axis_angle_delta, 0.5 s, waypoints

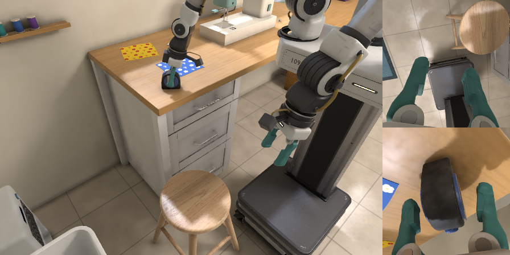R 380 -464 862, 21 -17 -96, 63 78 0, 72. L 457 40 922, 24 -11 -97, -42 -91 0, 43. Camera 846 219 1332, -48 -58 -66, -77 64 -1

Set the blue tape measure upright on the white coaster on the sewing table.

right position: 0.0 0.0 0.0; gripper: 3.2
left position: 0.0 0.0 0.0
